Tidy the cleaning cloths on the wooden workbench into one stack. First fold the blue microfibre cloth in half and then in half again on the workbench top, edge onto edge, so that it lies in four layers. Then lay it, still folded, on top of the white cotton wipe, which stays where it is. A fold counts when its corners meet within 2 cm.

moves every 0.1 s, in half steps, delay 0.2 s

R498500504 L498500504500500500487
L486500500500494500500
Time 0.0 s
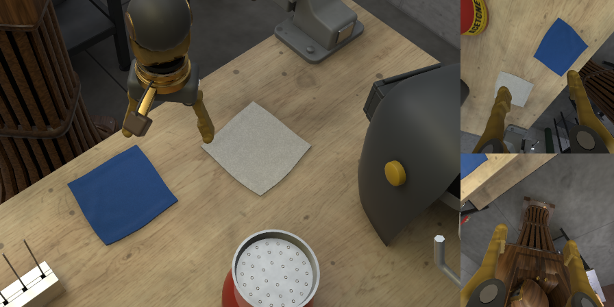C557 R385640403500600500400500507100e314562416 L483659365499600500400499507100e461554423

L463502491500482500465
L430510482500468500500
L403522473500456500466
L389540471500448500500
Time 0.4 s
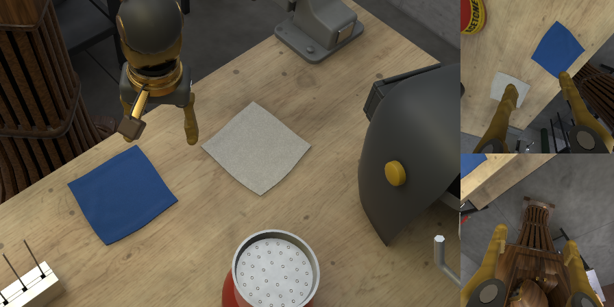C557 R385640403500600500400500507100e314562416 L477660363499600500400499497064e457554421

L389556471500444500469
L401576474500444500500
L416594479500444500500
L438604486498450501500
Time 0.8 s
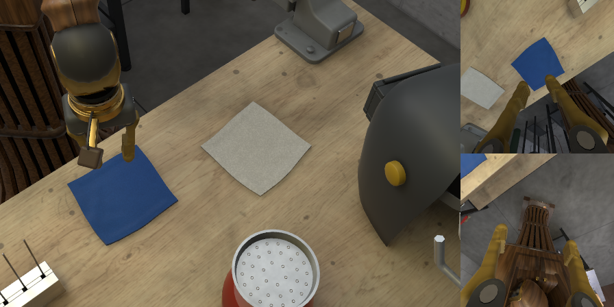C557 R385640403500600500400500507100e314562416 L458669357500600501407500464023e441559411

L460606491498458501500
L478592496498474501500
L491574501498486501500
L497546502
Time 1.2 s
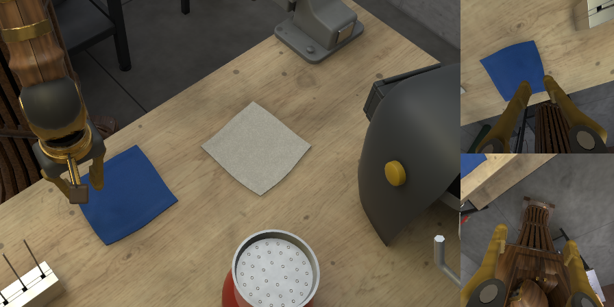C557 R385640403500600500400500507100e314562416 L449688354500600501419501441023e434571401

L501522504
hold
hold
hold
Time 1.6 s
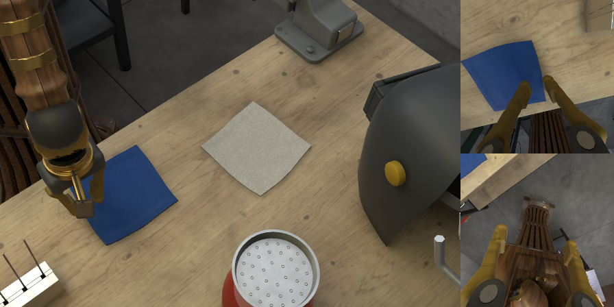C557 R385640403500600500400500507100e314562416 L449694354500600500421500439023e435575398

hold
hold
hold
L502496506
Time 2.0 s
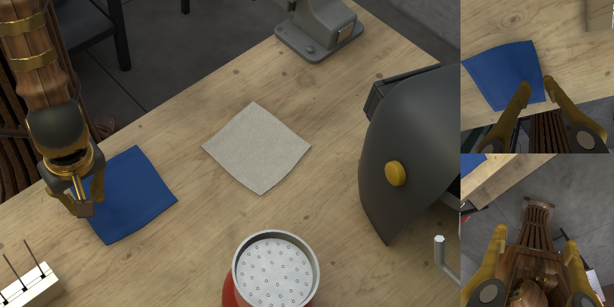C557 R385640403500600500400500507100e314562416 L449694354500600500421500439023e435575398

hold
hold
L501498504
hold
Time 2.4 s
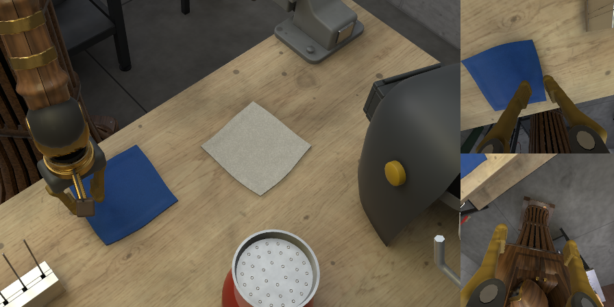C557 R385640403500600500400500507100e314562416 L449694354500600500421500439023e435574399

hold
L501500504
L499504503499502498500
L497508502
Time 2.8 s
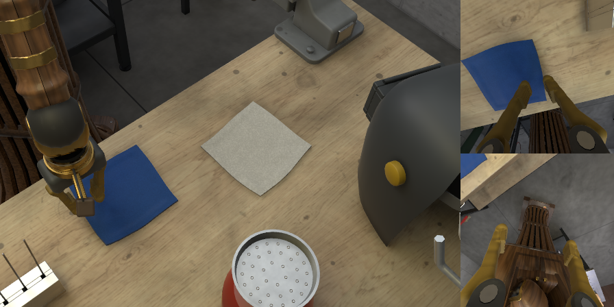C557 R385640403500600500400500507100e314562416 L449694355500600500421500439023e435574399

L497510502
L497510502500502500500
L497512502
L497512502500502500500
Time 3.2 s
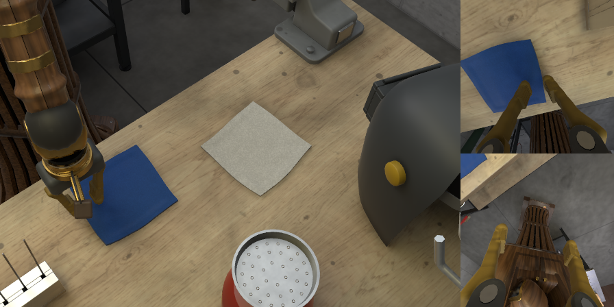C557 R385640403500600500400500507100e314562416 L448696354500600500420500440023e435576398

L499512503
L499512503
L501512504
L501512504
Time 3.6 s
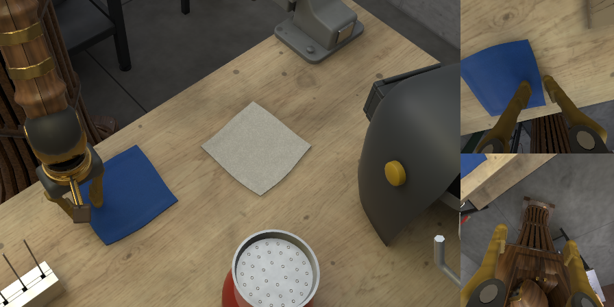C557 R385640403500600500400500507100e314562416 L448698354500600500419501441023e435578397

L501512504
L501512502
L501512502
L499512503
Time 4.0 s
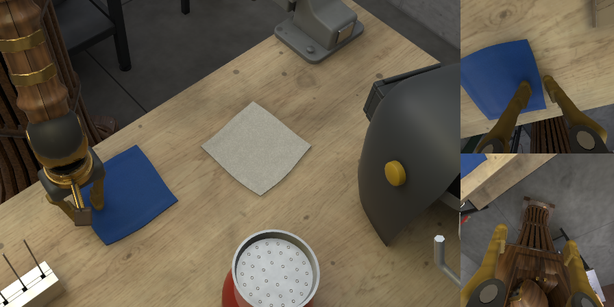C557 R385640403500600500400500507100e314562416 L447701354500600500419500441023e435579396

R499500503 L501498504
hold
hold
hold
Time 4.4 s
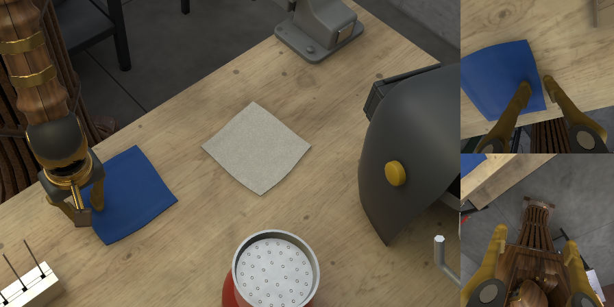C557 R385640403500600500400500507100e314562416 L447701354501600500419501441023e435580396

hold
hold
L499502503
L501506504
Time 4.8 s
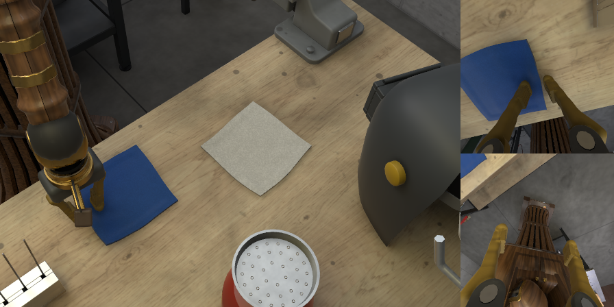C557 R384640403500600500400500507100e314562416 L447701354500600500419501441023e435580396

L503506505
L507504507498500501491
L508504509
L512504511498500501486
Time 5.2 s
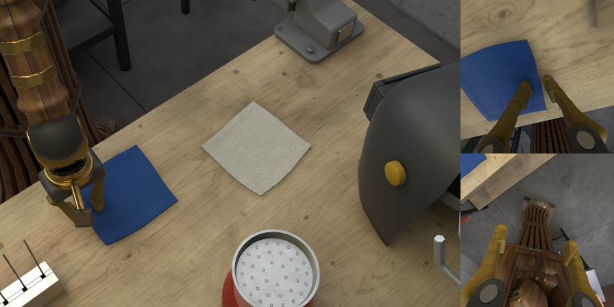C557 R384640403500600500400500507100e314562416 L448701354500600500419500441021e435580396

L509504511
L508502509500500500495
hold
hold
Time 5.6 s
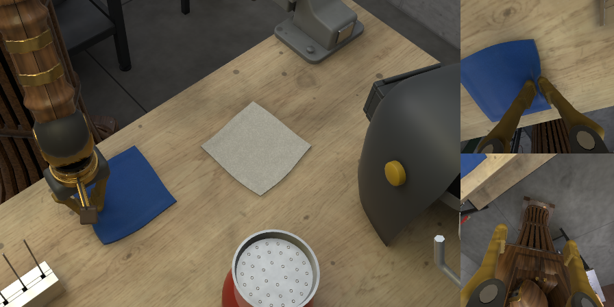C557 R384640403500600500400500507100e314562416 L449701355500600500419500441003e437579396

hold
L504498507498500501500
L508474509491500511500
L514450514484500523500
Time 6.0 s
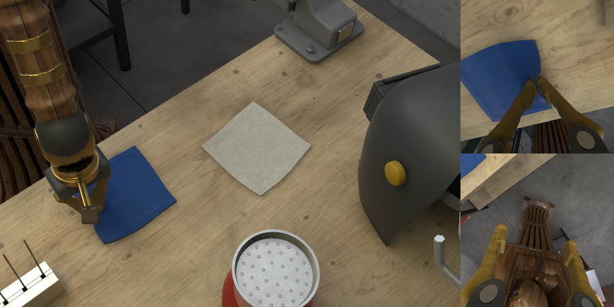C557 R384640403500600500400500507100e314562416 L450701355500600500419500441002e437579396

L526434521479500530500
R502498506 L540436531478500532500
L550450539478500532500
L553464539478500529500
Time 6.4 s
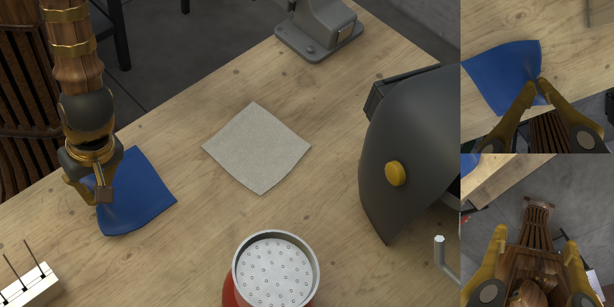C557 R384640403500600500400500507100e314562416 L453692358485598488420481442002e458570405

L537480531484500520500
L519490518492500510500
hold
hold
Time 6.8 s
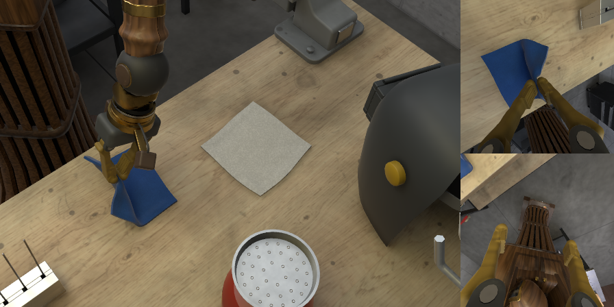C557 R385640403500600500400500507100e314562416 L460687364471593478424464446002e479569418

hold
hold
L502498503
hold
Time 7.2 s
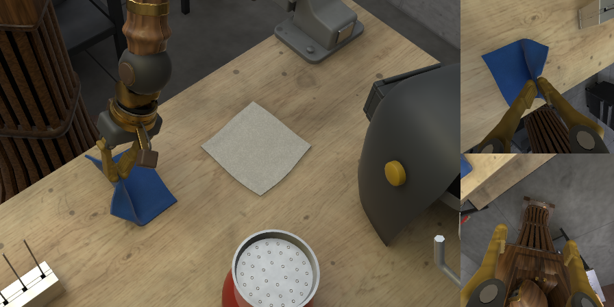C557 R384640403500600500400500507100e314562416 L460687364471593479424464445002e479569418

hold
hold
L507498507498500501500
L527500523491498511500
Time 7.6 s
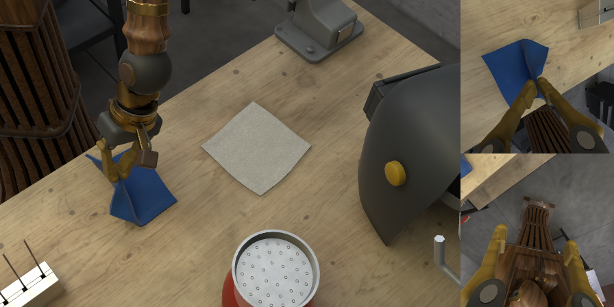C557 R384640403500600500400500507100e314562416 L460687363471593479424464445002e479569418

L550504539482498524500
L560518547476498533500
L554530546476498533500
L538534532480498528500
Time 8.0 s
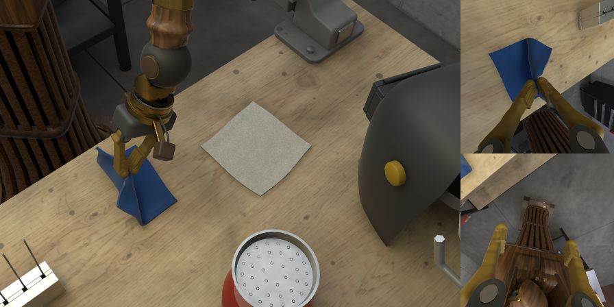C557 R384640403500600500400500507100e314562416 L467688368461587471430451449002e495576430

L523530523483500521500
L513522516488500515500
L509514511492500510511
L506502508
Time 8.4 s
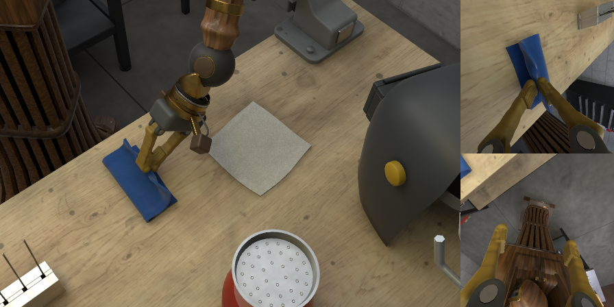C557 R384640403500600500400500507100e314562416 L471695372448576462438436455002e509592443

L503494508498500501524
L504488509
L508484512499500498509
L517476518
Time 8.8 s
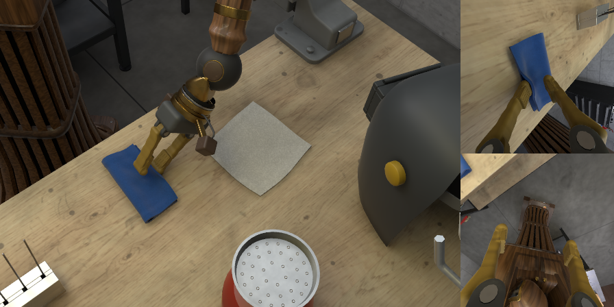C557 R384640403500600500400500507100e314562416 L472695372446575460440433456028e510594444

L522470522499504498506
L521466520497526485500
L514466517496552472505
L505468511493572461500
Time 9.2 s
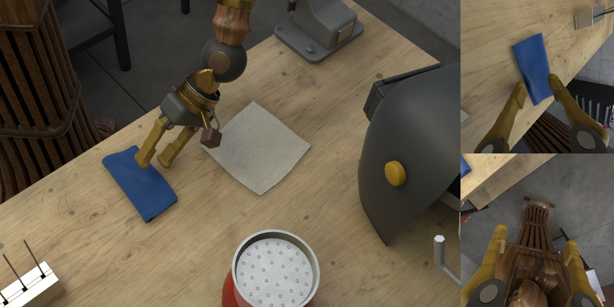C557 R384640403500600500400500507100e314562416 L475691374447576462437435459039e510590446

L500470507494578458505
L495470503496580457500
L490474499496580457506
L487480494496578457500
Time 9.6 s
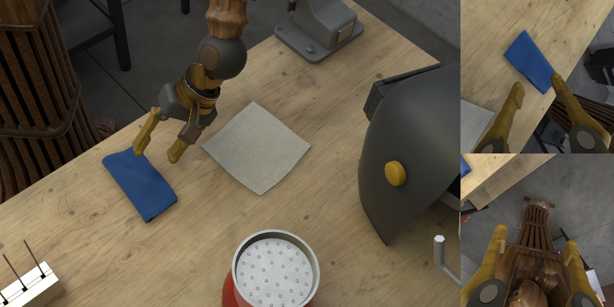C557 R384640403500600500400500507100e314562416 L475686375454587482412453497049e501579437

L483488489493578457505
L482494488493578457500
L482500488494578458500
L482508488494578458500
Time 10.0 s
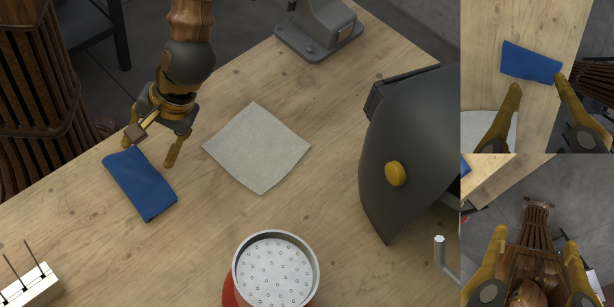C557 R384640403500600500400500507100e314562416 L472684373474596497412478543060e487570425

L485514488495574460500
L489518491494554470500
L491520494496532483500
L496518498
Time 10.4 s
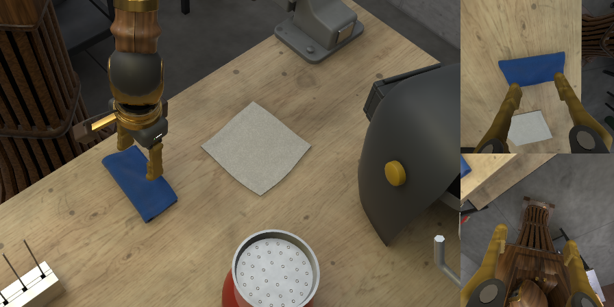C557 R384640403500600500400500507100e314562416 L469687370497600501437498578060e471566414

L500512500
L499506503499500498500
hold
hold
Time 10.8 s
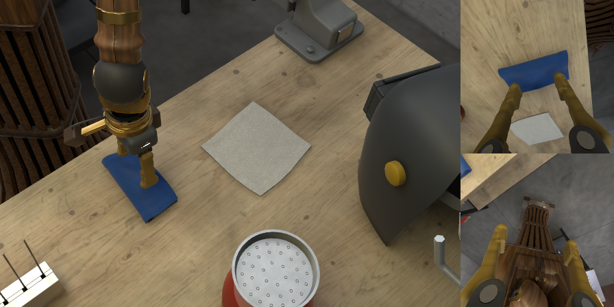C557 R384640403500600500400500507100e314562416 L468690369500600500442500581060e469568412

L502498503
hold
hold
hold
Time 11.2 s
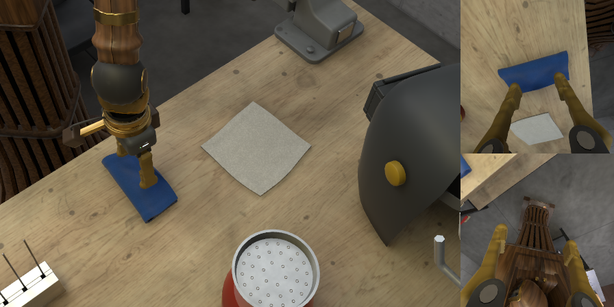C557 R384640403500600500400500507100e314562416 L468690369500600500442501581060e468568411

L501522502500498500500
L503544501500496500500
L504554502
L502546503
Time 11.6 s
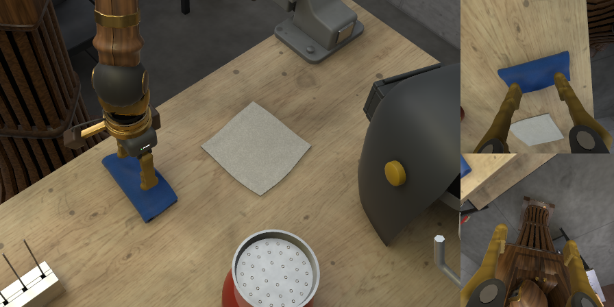C557 R384640403500600500400500507100e314562416 L468693369500600500441500580060e468570409

L501534504
L501524504
L501514504
L501510504500500500490
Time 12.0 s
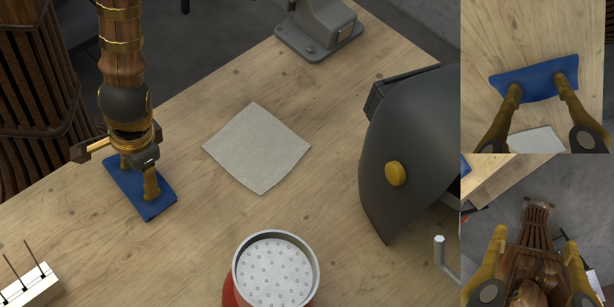C557 R384640403500600500400500507100e314562416 L469700369500600500440500580060e468575406

L501510504500500500490
L501508504500500500490
L501510504500500500490
L502510503500500500490
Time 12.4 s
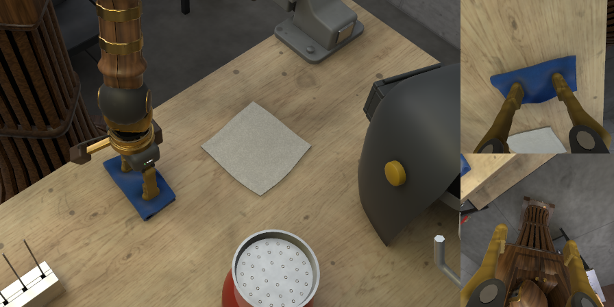C557 R384640403500600500400500507100e314562416 L469700369500600499440501580051e468576406

L502510503500500500490
L503508505502500499490
L502508506502500499490
L502506506500500500490
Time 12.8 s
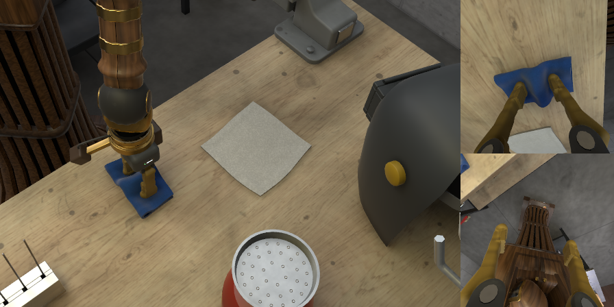C557 R384640403500600500400500507100e314562416 L469700368500600499440500580033e468576406

L502506506500500500490
L502506506500500500490
L502506506500500500490
L501504504500500500492
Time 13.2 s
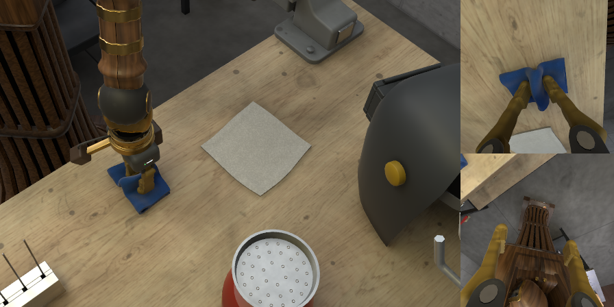C557 R384640403500600500400500507100e314562416 L469700369500600500440500580015e468576406

L501504504500500500493
L501504504502500499495
L501504504502500499495
hold
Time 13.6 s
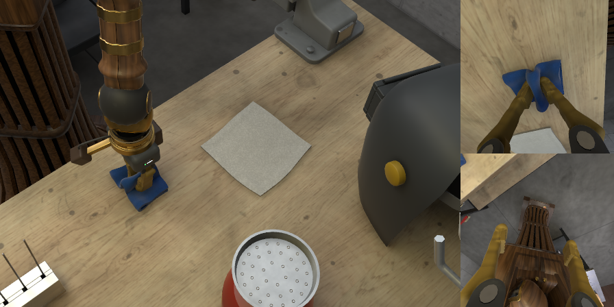C557 R384640403500600500400500507100e314562416 L469700368500600499440500580008e468576406

Le483522478
Le471520474
Le461520471
Le461522471
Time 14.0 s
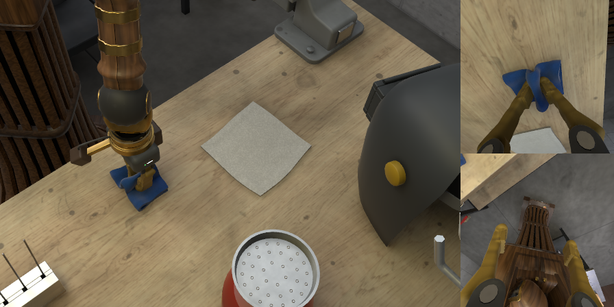C557 R384640403500600500400500507100e314562416 L469700368500600500440500580008e466575405

Le458522470
Le458522470
L502498503492500496500
L504492502482500488500
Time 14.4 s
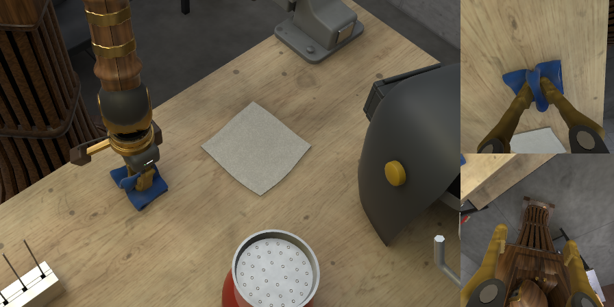C557 R384640403500600500400500507100e314562416 L469700369500600500440500580008e460575402

L504482499470500477500
L505470497459500467500
L507462496451500463500
L508460494447500461500e397506482
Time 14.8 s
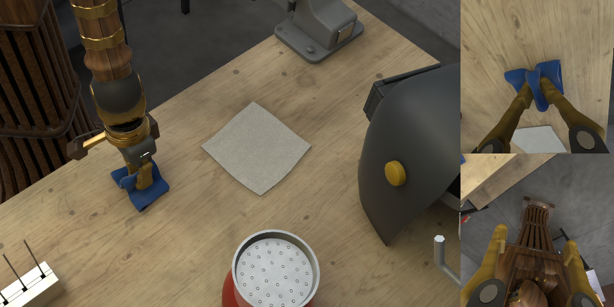C557 R385640403500600500400500507100e314562416 L469698368512598485441520578008e452571402

L512458492447500461500
L513458491446500459500
L511460491450500461500
L511462491454500463500
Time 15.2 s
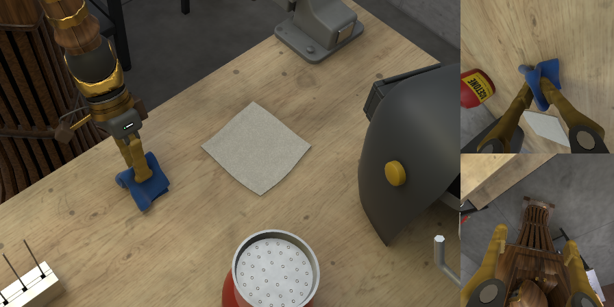C557 R384640403500600500400500507100e314562416 L471691366534583455450556566008e436571401

L509470492460500469500
L508476494469500475500e458552480
L506486498480500484500e483536485
L506492501490500492500e496520491
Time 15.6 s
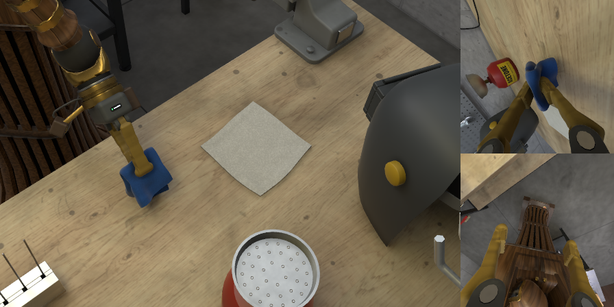C557 R384640403500600500400500507100e314562416 L472685364548562437463579549008e423579397

Le498514494
hold
hold
hold
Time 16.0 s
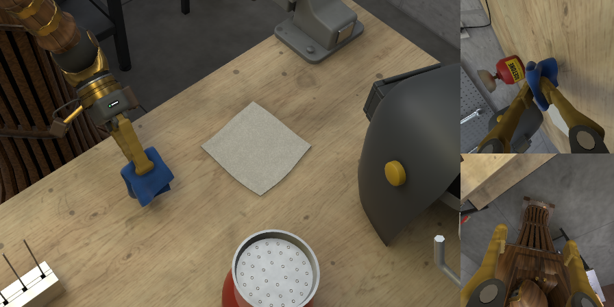C557 R384640403500600500400500507100e314562416 L472684364549557435465582546008e423581396

L502498503499500498500
L502500503
hold
hold
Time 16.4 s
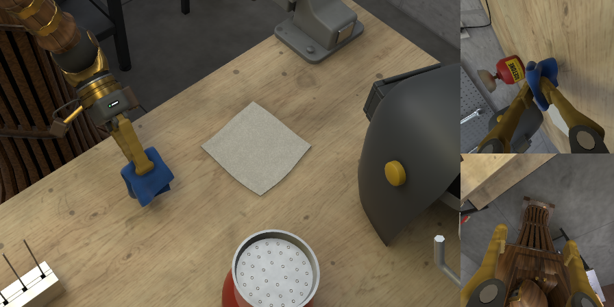C557 R384640403500600500400500507100e314562416 L472684364550557435466582546008e423581396

hold
hold
hold
L496514512
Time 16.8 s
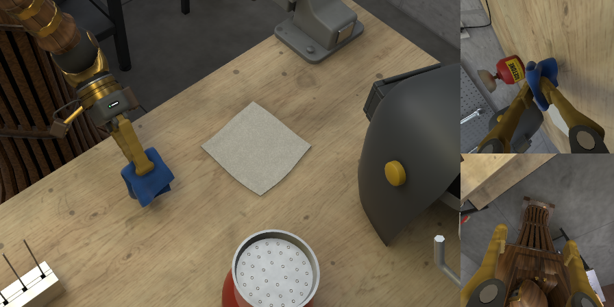C557 R384640403500600500400500507100e314562416 L472684364550557435466582546008e423581396

L490530521
L482542531
L477542534
L477536537
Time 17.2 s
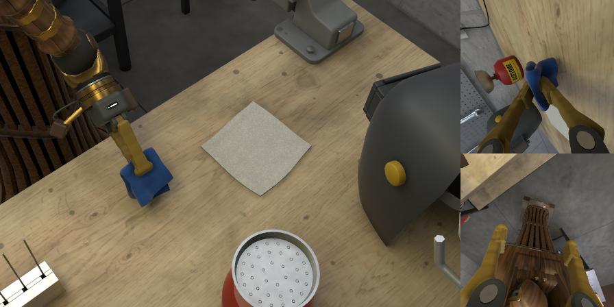C557 R384640403500600500400500507100e314562416 L471689366550557435466582546008e421586394

L477528537
L481520532
L485512524500500500510
L491504516
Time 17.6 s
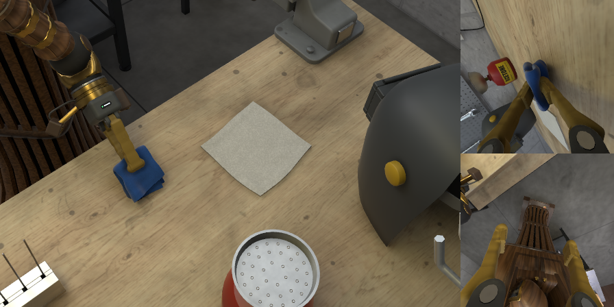C557 R384640403500600500400500507100e314562416 L466694372550557435466582546008e418593393

L497500509500500500516
L498494508e510494501
L498490511500500500512e517488501
L492486520e509484503
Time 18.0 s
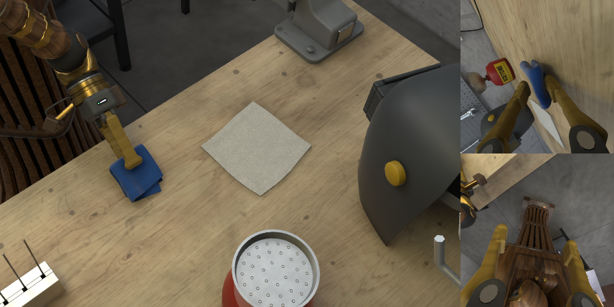C557 R384640403500600500400500507100e314562416 L465695373549557435466582546029e417594392

L484484527502500503505
L485484524517500515500
L489486519535500527503
L494488513549500537500
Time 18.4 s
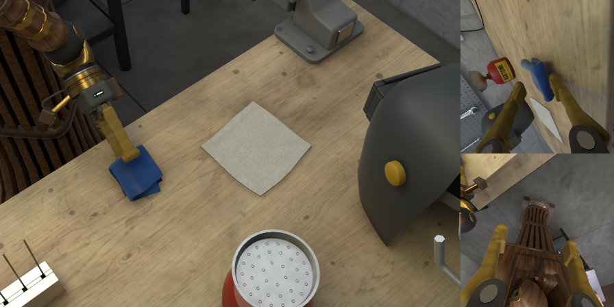C557 R384640403500600500400500507100e314562416 L463692377548561436463579548043e419589394

L496488512555500540504
L498486508557500542500
L501488504554500541500
L504492499549500537500
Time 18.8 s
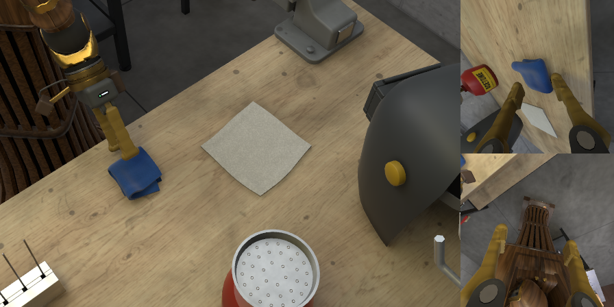C557 R384640403500600500400500507100e314562416 L461691378531586460448550569050e434568403

L508496497539500529500
L508498497524500518500
L506500498
hold
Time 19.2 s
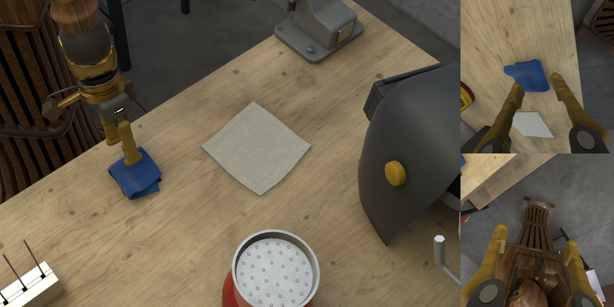C557 R384640403500600500400500507100e314562416 L462690377513598483441521578050e446562409

hold
hold
L510500501504498502532
L518502498509498506540
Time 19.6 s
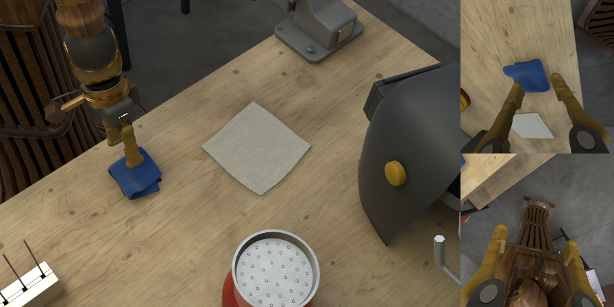C557 R384640403500600500400500507100e314562416 L463690377512598484441520578050e447562409

L529504493515498512540
L535508491520498516531
L537516490519498514500
L532524493515498512500
